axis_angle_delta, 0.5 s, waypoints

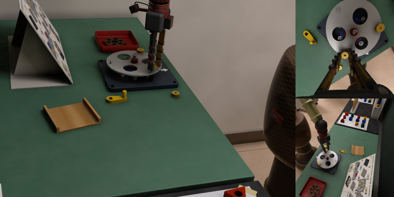R 564 -222 85, 0 0 -100, -61 -79 0, 23. Camera 1029 952 693, -31 -80 -51, -95 31 9

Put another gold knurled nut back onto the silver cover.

position: 0.0 0.1 -0.7; gripper: 1.5
